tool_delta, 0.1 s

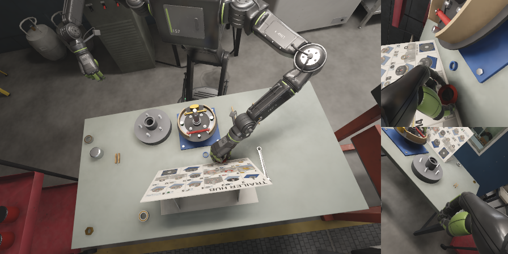R -533 747 619, -1 100 -1, 40 0 -92, 0, tips 15 46 122, 23 49 124, 5 47 121, -10 43 56, -22 42 51. L 40 879 221, 7 91 -41, 98 1 20, 27, tips 15 -17 124, 15 -74 125, 6 -44 63, -10 -41 57, -21 -40 52. Base. Camera 1761, -10 91 40, 99 11 0

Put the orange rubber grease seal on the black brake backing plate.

R500500500t508541470i495480489m499484490r500500500l500500500 L499500489500500500485t501486498i502513498m500500500r500498499l500499499 B500500500
